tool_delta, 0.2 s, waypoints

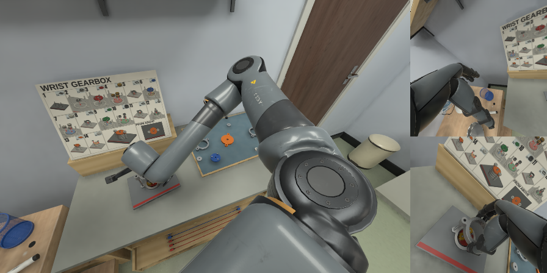R -233 501 301, 2 100 -4, -49 4 87, 64, tips 16 7 124, 27 86 125, 6 87 125, -13 42 57. L -438 170 120, 0 100 0, 88 0 -47, 96, tips 17 13 122, 29 -106 123, 6 -107 125, -18 -107 121. Base. Head -38 45. Camera 602, 0 71 71, 100 0 0

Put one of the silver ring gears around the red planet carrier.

R500500505500500500485t503531496i499486499m500486498r500500500 L500500501500500502500 B500500500
